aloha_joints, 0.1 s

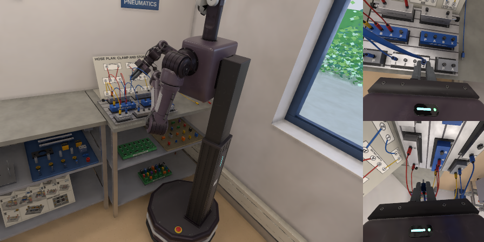R joints 45 29 -38 98 -72 -24 46, 557 -11 1051, 34 60 -73, -94 27 -21, 13. L joints 3 13 -41 129 -60 -92 87, 359 -20 983, 51 -20 -84, -31 -95 3, 11. Torso joints 815. Base. Camera -457 1032 1612, 43 -75 -51, -82 -56 14
[0.047, 0.231, -0.723, 2.244, -1.051, -1.598, 1.520, 0.10, 0.786, 0.511, -0.671, 1.705, -1.252, -0.421, 0.805, 0.11, 0.815, 0.000, 0.000, 0.000]

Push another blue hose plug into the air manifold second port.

[0.044, 0.307, -0.717, 2.288, -1.057, -1.605, 1.596, 0.00, 0.774, 0.472, -0.743, 1.661, -1.254, -0.456, 0.925, 0.00, 0.814, 0.000, 0.000, 0.000]
